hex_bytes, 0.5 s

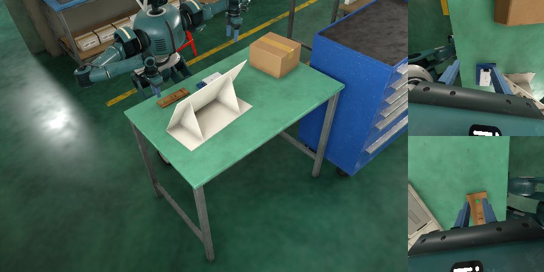R -344 1056 1350, -1 100 0, -65 -1 76, 28. L 68 949 1668, -11 99 -7, 42 -2 -91, 70. Base. Camera 1943, -7 72 69, 100 9 0

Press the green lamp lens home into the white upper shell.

6F27FA98F81680587EBF1BAB5BB71A8349299595D0800800800
